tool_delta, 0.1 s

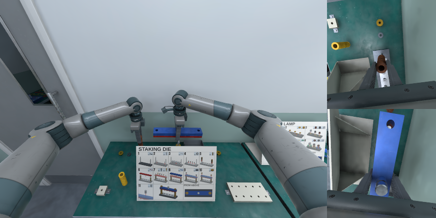R 86 528 506, 0 100 0, 1 0 100, 50. L -155 569 508, 0 100 0, -1 0 100, 30. Base. Camera 1551, 0 55 83, 100 0 0

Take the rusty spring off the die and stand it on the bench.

R500499495500500500490 L500499465500500500495 B500500500
